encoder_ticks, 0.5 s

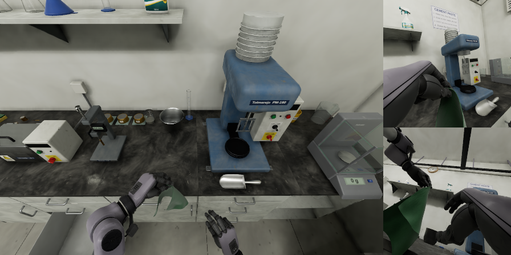R joints -22 3 98 146 -48 -131, 395 -70 920, 79 57 -22, 26 0 96, 55, tips 15 12 124, 24 81 125, 5 82 125, -11 40 66, -27 38 59. L joints -2 -6 134 44 -68 -6, 473 84 1077, 31 -70 -64, -80 17 -57, 0, tips 13 -46 124, 21 -52 126, 5 -53 127, -12 -43 55, -28 -40 51. Torso joints 510. Base. Head 0 46. Camera 241 0 1625, 70 0 -72, 0 -100 0
1798,2087,3159,3709,1503,559,55,15,12,124,24,81,125,5,82,125,-11,40,66,-27,38,59,2025,1979,3573,2549,1280,1982,0,13,-46,124,21,-52,126,5,-53,127,-12,-43,55,-28,-40,51,510,0,0,2048,2049,2569

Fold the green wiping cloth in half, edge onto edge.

1798,2087,3160,3709,1503,560,55,15,12,124,24,81,125,5,82,125,-12,40,66,-27,38,59,2222,1947,3482,2558,1125,1914,0,22,-89,97,19,-25,112,5,-31,111,-12,-43,56,-27,-40,51,510,0,0,2048,2049,2569
